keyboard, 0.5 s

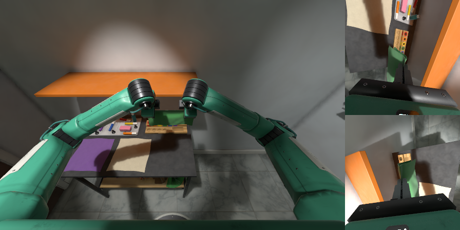R 72 378 435, 0 83 55, 1 55 -83, 2. L -99 375 433, 0 83 56, 0 -56 83, 2. Base. Head 0 43. Camera 771, 0 68 73, 100 0 0

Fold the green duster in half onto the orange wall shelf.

R> a2 r84 w14 i5 x2 L> d1 r83 w12 i5 x2
